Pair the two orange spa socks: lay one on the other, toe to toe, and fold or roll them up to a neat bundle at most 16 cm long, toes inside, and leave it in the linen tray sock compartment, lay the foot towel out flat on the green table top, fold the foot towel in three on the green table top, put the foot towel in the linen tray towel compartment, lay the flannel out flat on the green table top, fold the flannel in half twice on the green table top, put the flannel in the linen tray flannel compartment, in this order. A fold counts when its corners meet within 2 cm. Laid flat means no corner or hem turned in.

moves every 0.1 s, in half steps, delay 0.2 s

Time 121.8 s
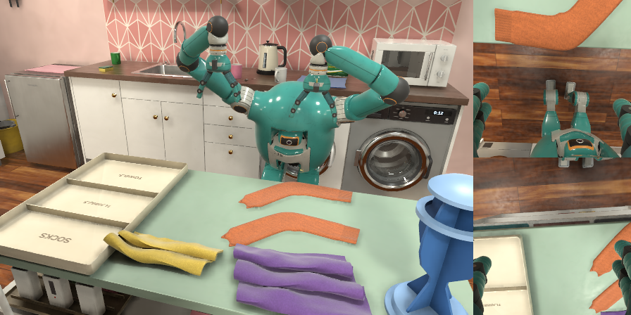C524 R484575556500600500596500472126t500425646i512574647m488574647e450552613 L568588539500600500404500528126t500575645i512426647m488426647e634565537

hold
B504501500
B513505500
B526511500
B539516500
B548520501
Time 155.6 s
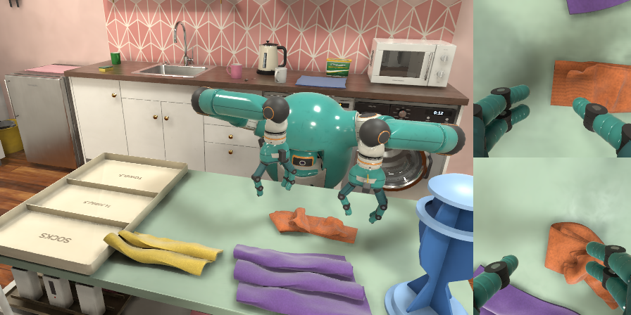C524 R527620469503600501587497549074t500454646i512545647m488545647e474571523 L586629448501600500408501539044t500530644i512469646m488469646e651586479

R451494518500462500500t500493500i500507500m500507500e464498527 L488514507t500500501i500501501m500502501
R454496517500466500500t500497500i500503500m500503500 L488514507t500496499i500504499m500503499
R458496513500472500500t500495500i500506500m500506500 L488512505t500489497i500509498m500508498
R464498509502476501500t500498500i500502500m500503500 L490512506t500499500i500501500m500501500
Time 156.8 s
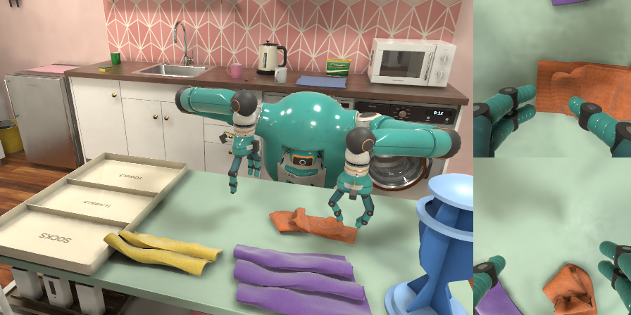C524 R507618476502600502552497585100t500441646i512558647m488558647e461573533 L580636451503600500408503539033t500526645i512476646m488475647e648588478

L499516502501500503500t500498500i500502500m500503500
L499524502t500495499i500504499m500504499
L497528501503500504500t500500501i500500501m500501500
L497532501502500505500
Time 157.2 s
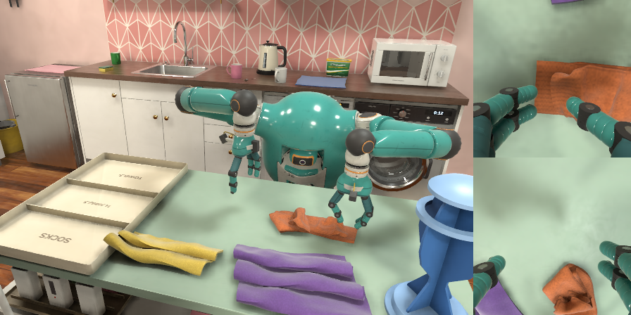C524 R507618476502600502552497585100t500441646i512558647m488558647e461573533 L580637451502600500408501539029t500523645i512477646m488477646e648589478

L499532502502500505500
L502526501
L500520500501500503500
L500514500
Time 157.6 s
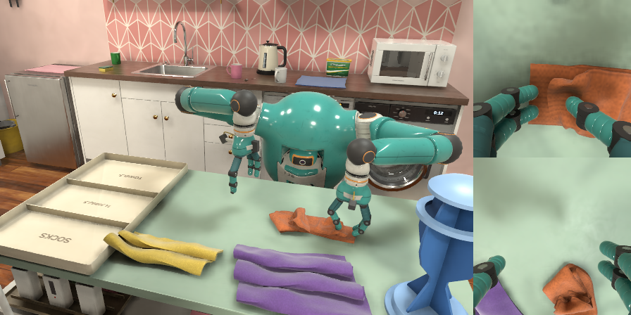C524 R507618476502600502552497585100t500441646i512558647m488558647e461573533 L580644452499600502408498539028t500523646i512477647m488478646e650593478

L500512500t500499500i500503500m500502501
Lt500496499i500504499m500502500
L497510501t500497500i500503500
L496510503t500496499i500503499m500503499
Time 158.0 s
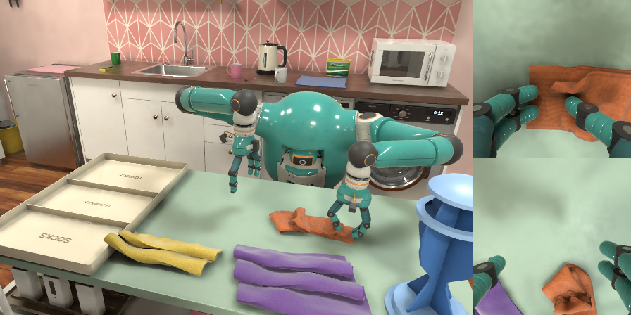C524 R507618476502600502552497585100t500441646i512558647m488558647e461573533 L580645452497600502408496539027t500522645i512478647m488478646e651593478

L496510503t500490497i500508498m500509498
L495508502t500497501i500504501m500504501
Lm500502501
L496506503t500500502i500502501m500502501
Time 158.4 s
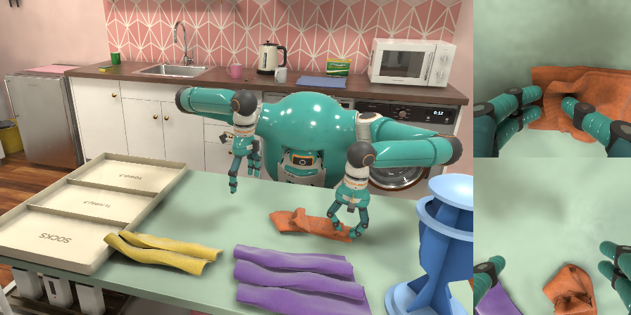C524 R507618476502600502552497585100t500441646i512558647m488558647e461573533 L579645452497600502408497539017t500517644i512483645m488483645e650594478

L495508502t500496499i500503499m500504499
L495508502t500487494i500511496m500512496
L495508502t500479489i500518492m500518492
L496506503t500481490i500517493m500517493
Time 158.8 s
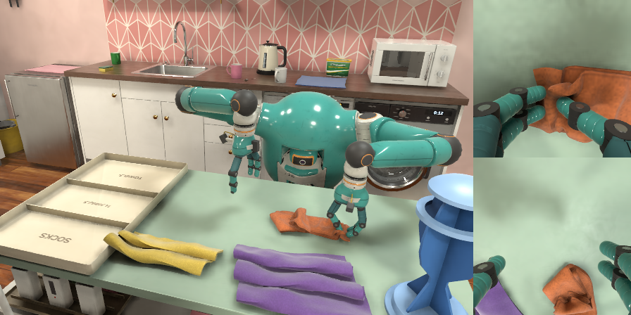C524 R507618476502600502552497585100t500441646i512558647m488558647e461573533 L578645452497600502408497539009t500512644i512486646m488486646e650594477

L496502503
Lt500484492
Li500514494m500514494
Lt500484491
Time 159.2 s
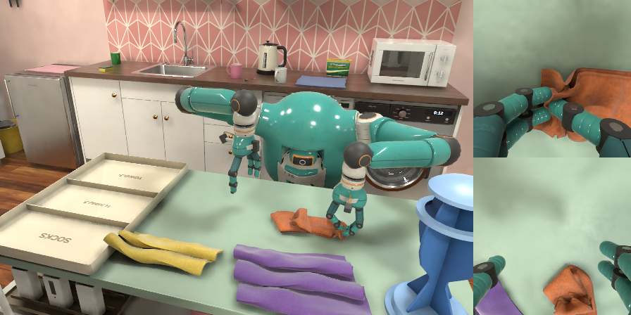C524 R507618476502600502552497585100t500441646i512558647m488558647e461573533 L577646453497600502408497539000t500505641i512492644m488492644e649594477

Lt500484491i500515493m500515493
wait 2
R493500501 L500498500
R488502503 L498492499
R478502505 L497484501
R471500508 L496478503m500515493
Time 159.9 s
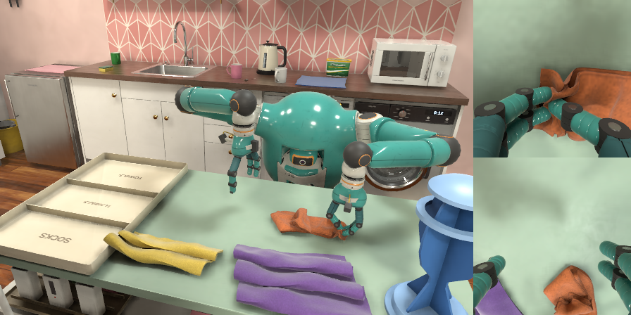C524 R506618476502600502553497585100t500441646i512558647m488558647e460573533 L577645453497600502408497539000t500505642i512492644m488492644e649594477

R466498510 L495472502499500497500t500484491i500515493
R465498512 L492468503498500495500
R463500513 L488466505497498492500
R461500512 L483466507495496488500
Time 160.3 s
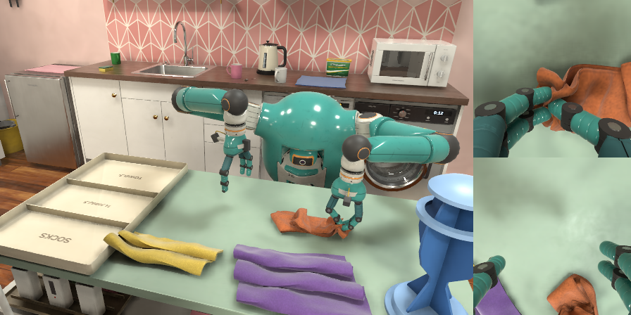C524 R499618478502600502552497585100t500441646i512558647m488558647e457574536 L576640453499600502408498539000t500505642i512493644m488493644e647592477

R461500512 L476464508495496487500
R461502512 L471464510495498487500
R461502512 L467468513495498487500e448464501
R463500513e486500524 L465472512495496487500e446456505
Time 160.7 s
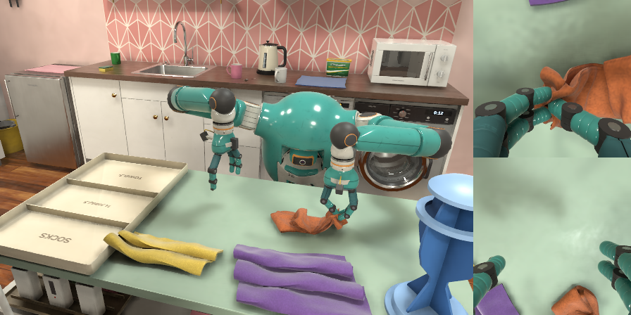C524 R491618480502600502552497585100t500441646i512558647m488558647e452575541 L572633455507600499407507537000t500505642i512493644m488493644e640588476

R465500512 L463476513495496487500e443456508
R471498510 L461484512495498487500e441460511
R477500506 L458490513495498487500e438462514
R482502505 L456494512495496487500e434468517
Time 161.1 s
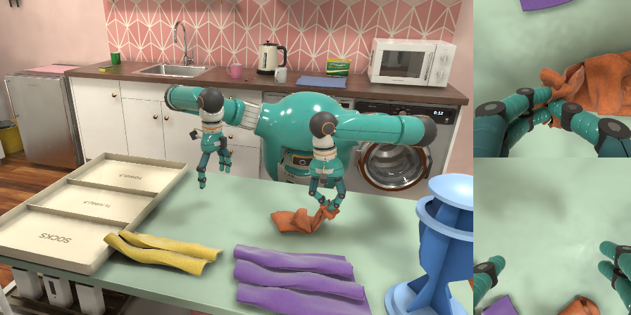C524 R483618483502600502552497585100t500441646i512558647m488558647e449575546 L565627457517598495408517535000t500505642i512493644m488493645e628579477

R490498502 L454492513495496488500e435468519
L455500514495498488500e432476520
L456506512495498488500
L458518513495496488500t500483491
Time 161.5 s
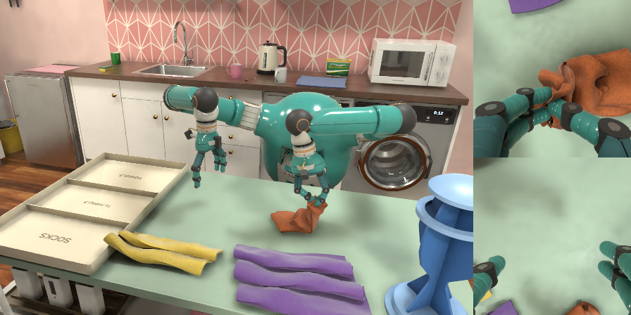C524 R480618484502600502552497585100t500441646i512558647m488558647e447575548 L555625460527596493409528532000t500504642i512493644m488493645e614572480

L460522514495496488500
L464524514495498487500m500516493e438504521
L471524510495498488500t500483490i500516492e444496524
L476522508495498491500m500517492
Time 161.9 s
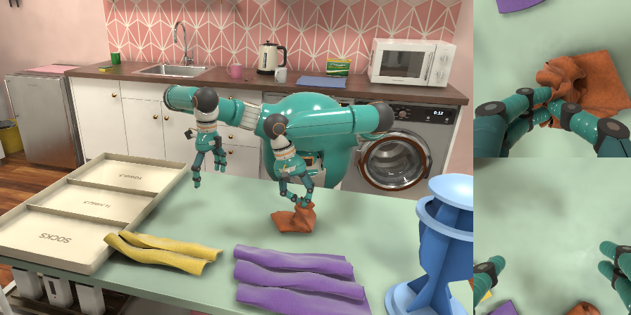C524 R480618484502600502552497585100t500441646i512558647m488558647e448575548 L546629462536593490411537528000t500504642i512492645m488492645e600572483

L481520506496498494500
L485520504496498494500
L488514501498500495500
L493512501500500496500
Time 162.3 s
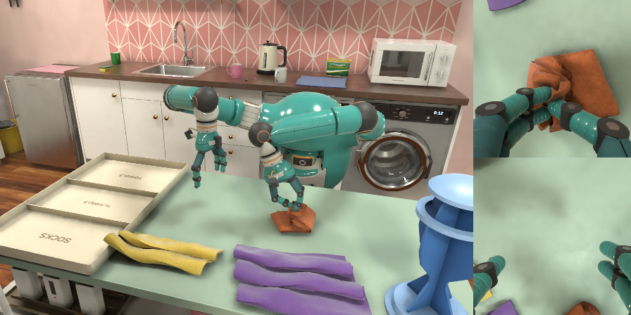C524 R480618484502600502552497585100t500441646i512558647m488558647e448575548 L542634464542590488414544526000t500504642i512492645m488493645e590573487

hold
hold
L500500500
hold
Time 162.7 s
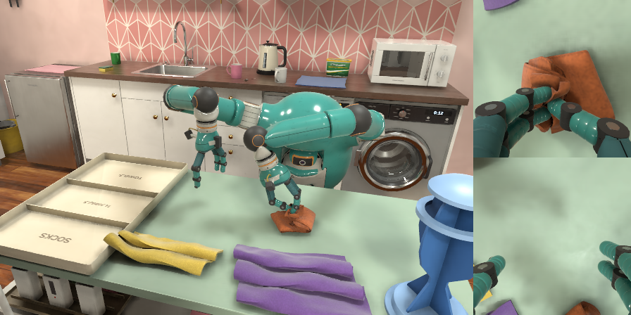C524 R480618484502600502552497585100t500441646i512558647m488558647e448575548 L541636464545589488415546525000t500504642i512492645m488493645e587575488

L497500501
L493504501499498497500
L488506501
L483510503498496495500
L480510504497496492500
L480514504497496492500
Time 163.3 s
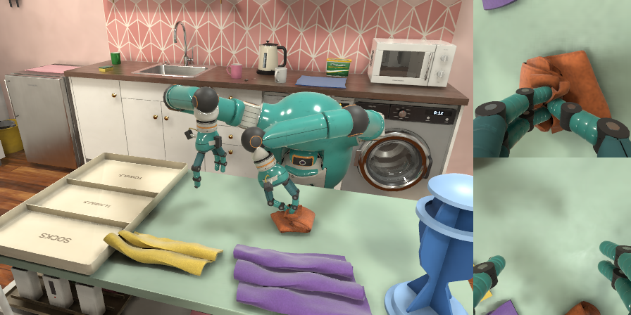C524 R480618484502600502552497585100t500441646i512558647m488558647e448575548 L539636464546588488415547524000t500504642i512492645m488493645e584576489

L480516504498496495500e462512524
L485514504498496495500
L489510504
L495508502499500497500
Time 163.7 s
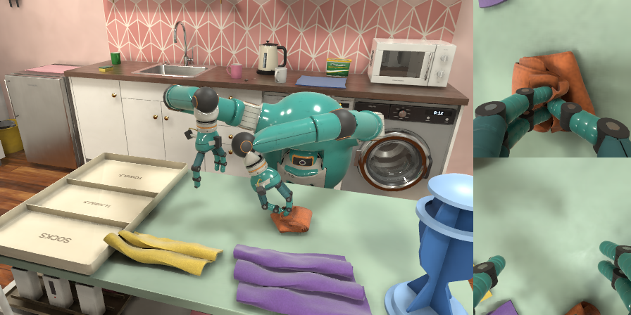C524 R480618484502600502552497585100t500441646i512558647m488558647e448575548 L535639465551585489417552521000t500504642i512493645m488493645e576580493

hold
hold
hold
L496498500501500507500
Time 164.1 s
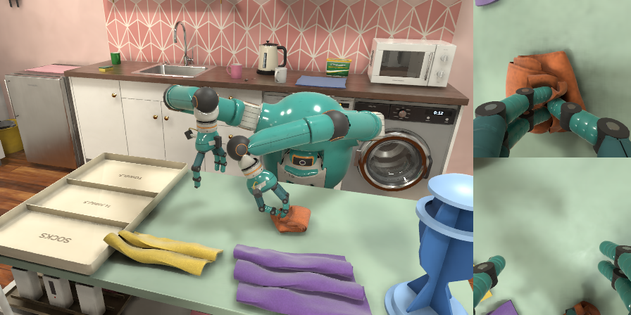C524 R480618484502600502552497585100t500441646i512558647m488558647e448575548 L534641466553584488418554520000t500504642i512493645m488493645e573582495

L494498499504500515500t500487493i500513494m500513494
L493498501505500518500t500502500i500500499m500500499
L495498502505500518500t500510503i500495501m500495501
L492498503505500518500t500519503i500485501m500485501
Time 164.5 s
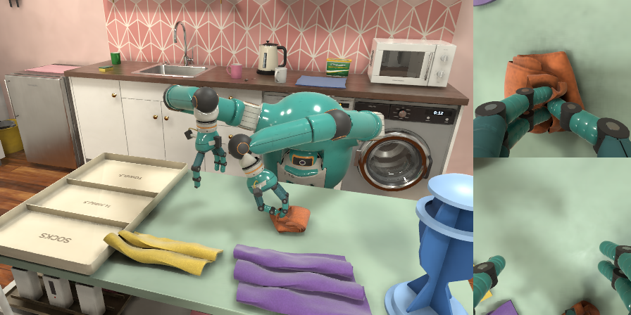C524 R480618484502600502552497585100t500441646i512558647m488558647e448575548 L533640466548587489416550520000t500504642i512492645m488492645e575581494

L493498501506498516500t500519503i500484502m500484502
L495498502506498516500t500511501i500490501m500490501e523484489
L495498502504500515500t500503500m500497500
L493490501502500510500
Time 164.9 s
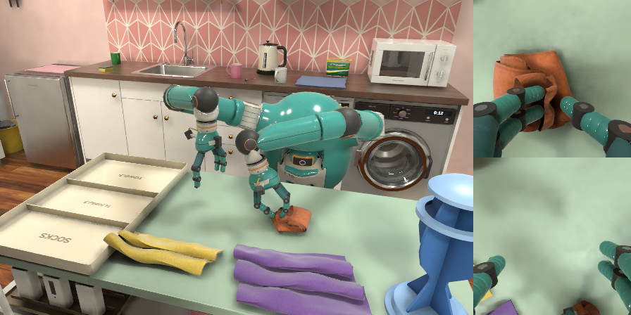C524 R480618484502600502552497585100t500441646i512558647m488558647e448575548 L531640466537593492410538521023t500521645i512481646m488481646e581578491

L490486502i500501500
L491476500
L494470499i500499500m500499500
L499462497499496502500i500499500
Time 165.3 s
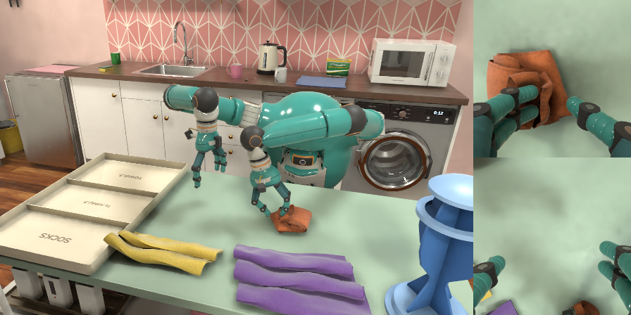C524 R480618484502600502552497585100t500441646i512558647m488558647e447575548 L529638466530595494407531522029t500524645i512477646m488478646e583576490

L504456495498490504500t500501500m500499500
L520448490499482506500
L534444485499476506500
L544448484498474508500
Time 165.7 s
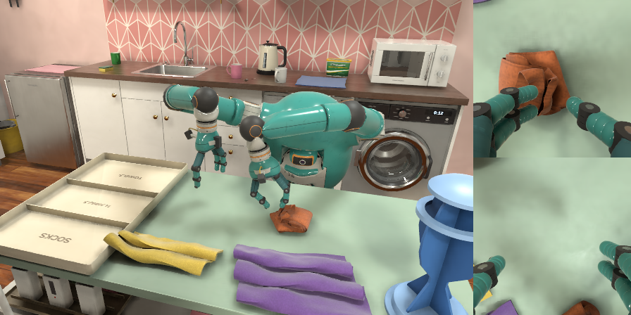C524 R480618484502600502552497585100t500441646i512558647m488558647e448575548 L529630466529596494406530518030t500524645i512477647m488477647e583572491

L549460482498474508500t500501500i500499500m500499500
L551468478499474506500
R502500501t500499500i500501500m500501500 L552472476499474506500t500501500i500498500m500498500
R508500497499498502500 L556478476497474505500m500499500
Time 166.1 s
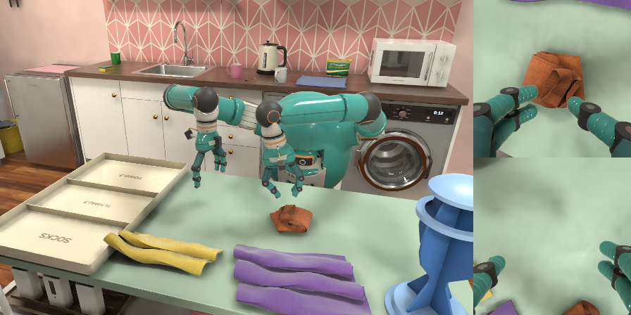C524 R480618484502600502552497585100t500441646i512558647m488558647e447575548 L538620463524597498403524500031t500525645i512477647m488477647e594566489

R519500494499496502500t500497500i500503500m500503500 L561480476496474507500t500501500m500499500
R532500489500494500500 L563484475498474508500
R543498485500492500500t500496500i500504500m500504500 L564486473498474508500t500501500i500499500m500499500e567486495
R554498482500490500500m500504500 L565490472499474506500
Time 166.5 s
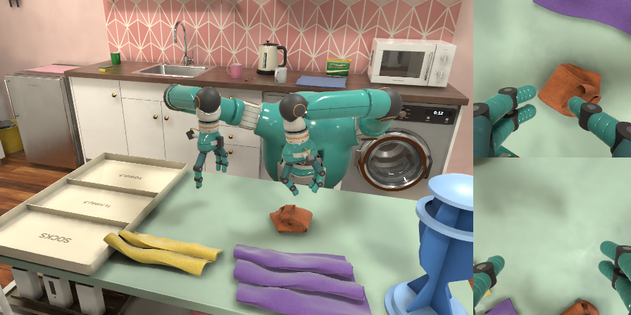C524 R482618483501600502551498586103t500439646i512559647m488559647e448575547 L550615458519598500404519481034t500526645i512475647m488475647e607562486

R561498481500490500500t500497500i500504500m500504500 L565492472499472506500
R561500481500490500500t500497500i500504500m500504500 L564496473498472508500
R560502482500488500500t500497500i500504500 L564496473498474508500t500501500i500499500m500499500
R558500482500488500500t500496500i500504500m500504500 L563496475498474508500
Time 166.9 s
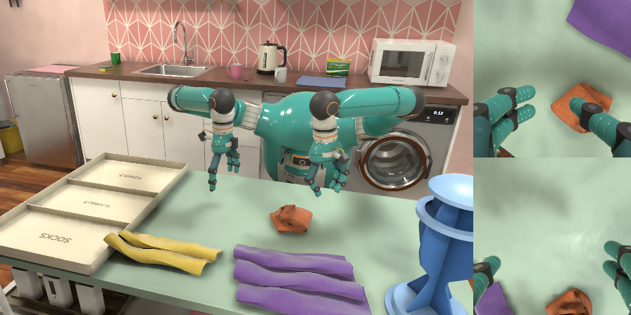C524 R493618480501600502545498589111t500435646i512563647m488564647e453574540 L564612452513599503409513461035t500527645i512474647m488475647e622561485

R559498480501488498500 L561498476498474508500t500501500i500499500m500499500
R562500479501490498500t500496500i500504500m500504500 L555498478497478505500t500501500m500499500
R561502481498490499500t500497500m500503500 L548500479498480504500e539498508
R553502483498490499500t500496500i500503500m500504500 L537500483498484504500
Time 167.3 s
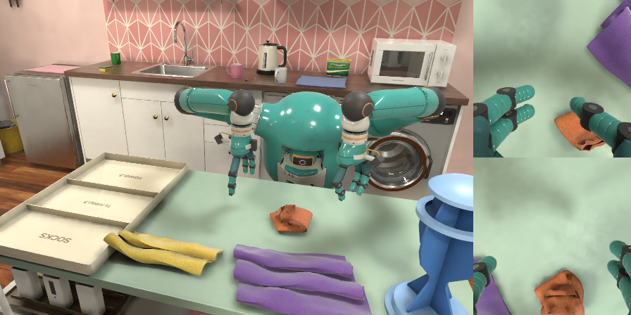C524 R506618476501600503537497593121t500430646i512569647m488569647e461574532 L577612447506600503418507444037t500528645i512474647m488474647e636561485

R545500484500490500500t500497500i500503500 L531498486498486504500
R535500488 L525500490498488504500
R524500492500496500500 L520500492501492503500
R512500497
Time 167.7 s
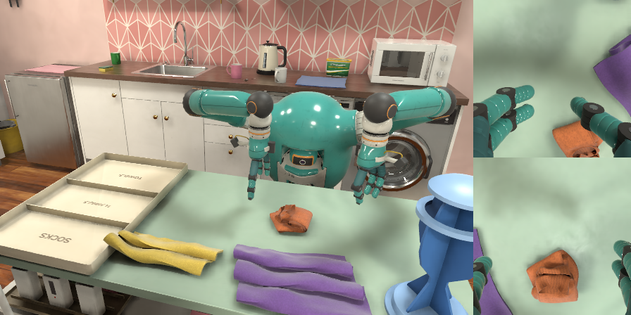C524 R518618472501600503530497595126t500426645i512573647m488574647e469573526 L586611443503600502425503434038t500528645i512473647m488473647e643562487

hold
hold
L500500500
R501502498
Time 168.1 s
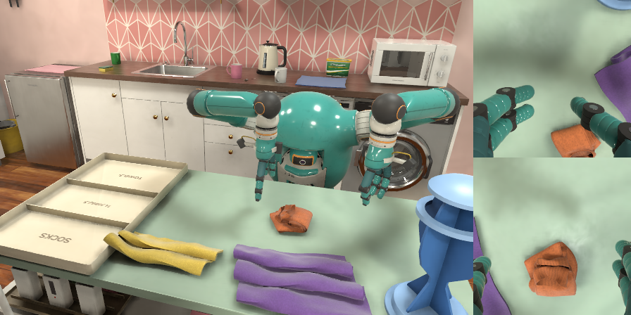C524 R521618471501600503528497596126t500425645i512574647m488574647e471573524 L588611442501600503428503431038t500528645i512473647m488473647e645562487

R509502495
R520502492
R532504489
R542508487
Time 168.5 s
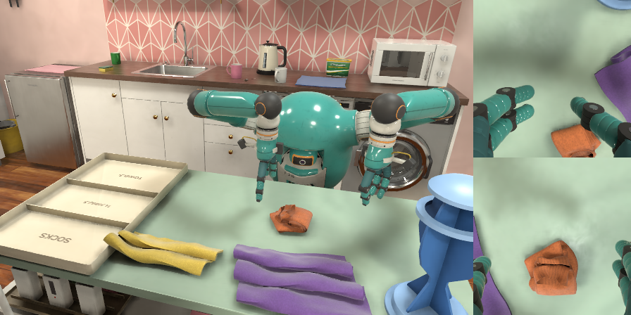C524 R522618470501600503529497596126t500425646i512574647m488574647e472573523 L588611442501600503428503431038t500528645i512473647m488473647e645562487

R548514483
R549520482497500501500e538500481
R546528483
R543532485 L500500500
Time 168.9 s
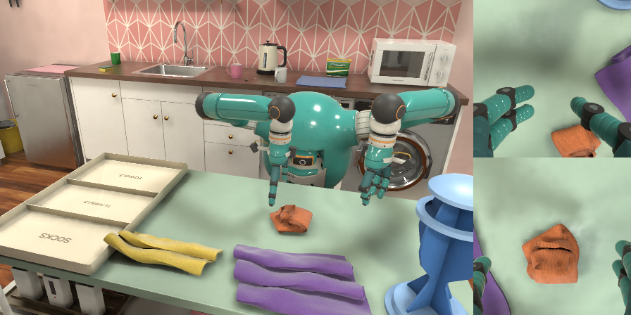C524 R532621467501600503529497596126t500425646i512574647m488574647e479574519 L588611442501600503428503431038t500528645i512473647m488473647e645562487

R536542486
R530552488
R519558494
R508558497
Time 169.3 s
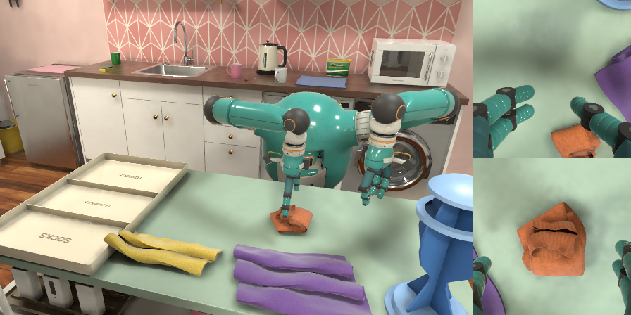C524 R540629464500600502529498596126t500425646i512574647m488574647e486576515 L588611442501600503428503431038t500528645i512473647m488473647e645562487

R503554499498500499500
R502546501
R500536500
R500526500
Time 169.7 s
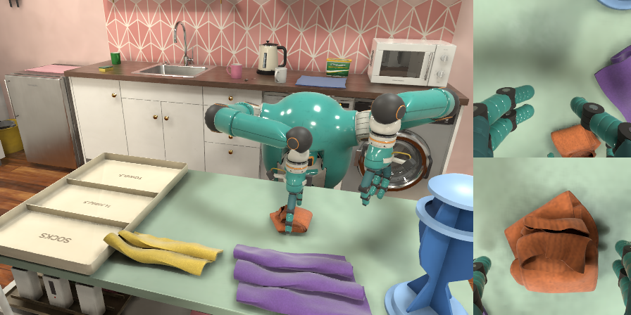C524 R542641463500600501529499596126t500425646i512574647m488574647e487582513 L588611442501600503428503431038t500528645i512473647m488473647e645562487

R500514500
R500506500
R500500500
Rt500505500i500495500m500495500
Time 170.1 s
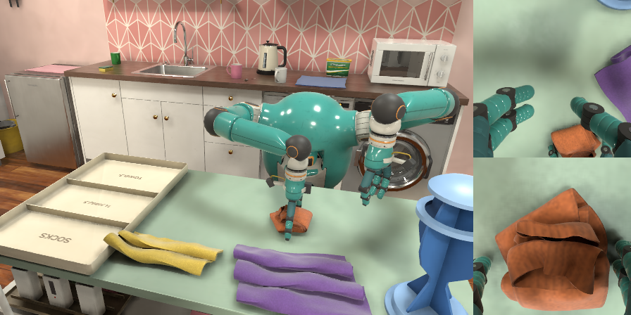C524 R542645463501600501529499596126t500425646i512574647m488574647e486585512 L588611442501600503428503431038t500528645i512473647m488473647e645562487

hold
Rt500505500
Rt500504499i500497499m500497499
Rt500503500i500496500m500497500
Rt500502501i500498501
Rt500511503i500492502m500492502
Rt500501500i500498500m500498500
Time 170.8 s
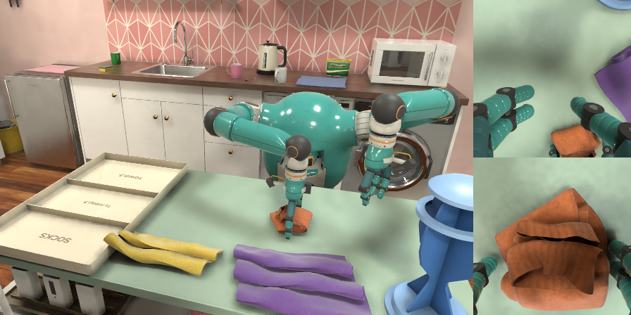C524 R542645463501600501529499596117t500433645i512567647m488566647e486585512 L588611442501600503428503431038t500528645i512473647m488473647e645562487

Rt500507501i500493501m500494501
Rt500513501i500489501m500489501
Rt500518501i500486501m500486501
Rt500525500i500481501m500481501
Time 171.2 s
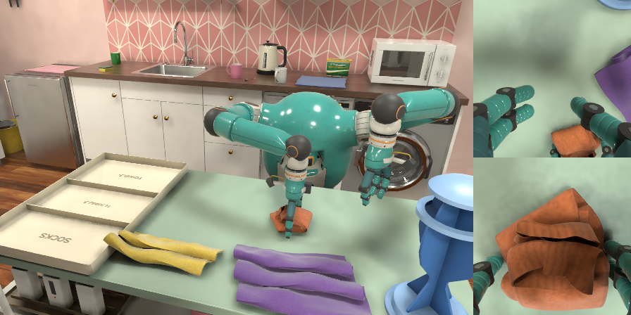C524 R542645463501600501529499596107t500438647i512562648m488562648e486585512 L588611442501600503428503431038t500528645i512473647m488473647e645562487

Rt500523498i500482499m500482499
Rt500516497
Rt500514495i500486496m500486496
Rt500517494i500480495m500480495
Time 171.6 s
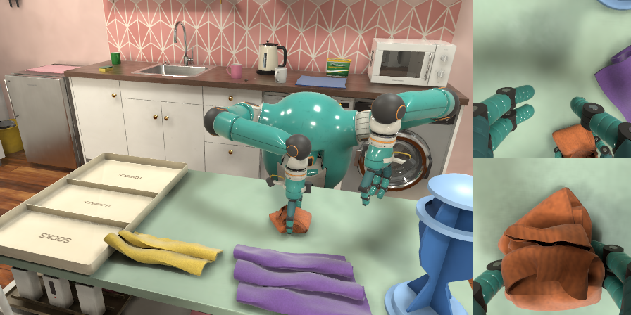C524 R542645463501600501529499596063t500462648i512542649m488542649e486585512 L588611442501600503428503431038t500528645i512473647m488473647e645562487

Rt500512496i500485496m500485496
Rt500498501i500499500m500498500
Rt500483503i500513502m500512502
Rt500481503i500517502m500516502
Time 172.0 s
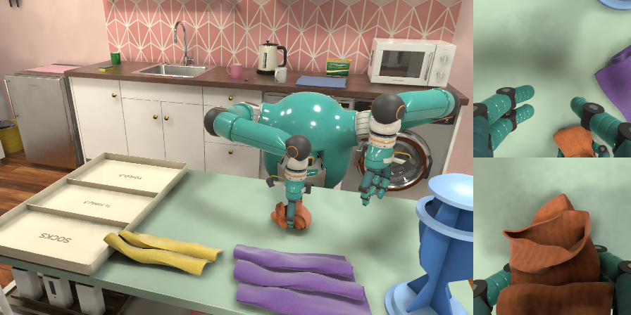C524 R542645463501600501529499596026t500480642i512522644m488523644e486585512 L588611442501600503428503431038t500528645i512473647m488473647e645562487

Rt500485501i500512501
Rt500493501
Rt500498500
hold
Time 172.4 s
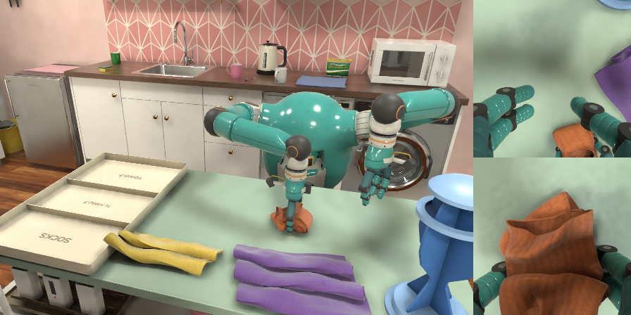C524 R542645463501600501529499596058t500462645i512537646m488537646e486585512 L588611442501600503428503431038t500528645i512473647m488473647e645562487

hold
hold
hold
hold
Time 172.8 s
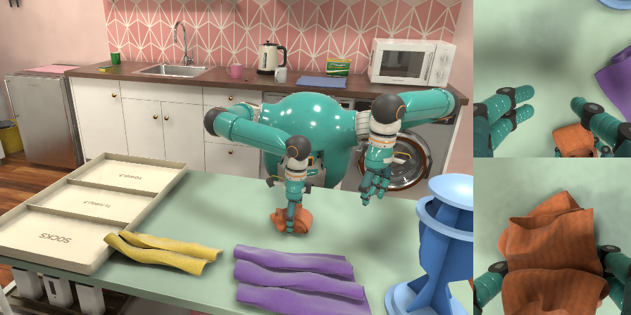C524 R542645463501600501529499596062t500460645i512539646m488539646e486585512 L588611442501600503428503431038t500528645i512473647m488473647e645562487

Rt500510499i500493499m500493499
Rt500519497i500486498m500486498
Rt500525494i500481497m500481497
Rt500516496
R500494500t500507500i500492500m500491500
R500486500t500500502m500496501
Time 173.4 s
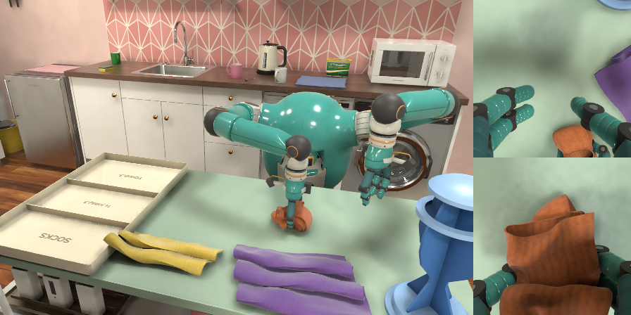C524 R542645463501600501529499596027t500480641i512524644m488525644e486585512 L588611442501600503428503431038t500528645i512473647m488473647e645562487

R500474500t500498502i500499501m500498501
R497468501500498500500t500499502i500499501
R495464502500494500500t500499501i500500501m500499500
R492464503500490500500t500499501m500500501
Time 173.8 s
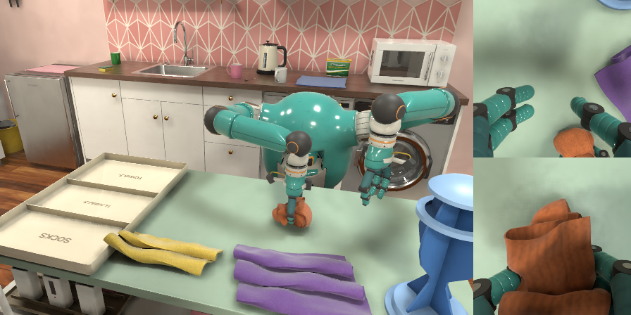C524 R542642463501600501529499596023t500480643i512520645m488521645e486584513 L588611442501600503428503431038t500528645i512473647m488473647e645562487

R489464504500486500500
R486468506500484500500
R480468508499482502500t500499500
R476470508499482502500
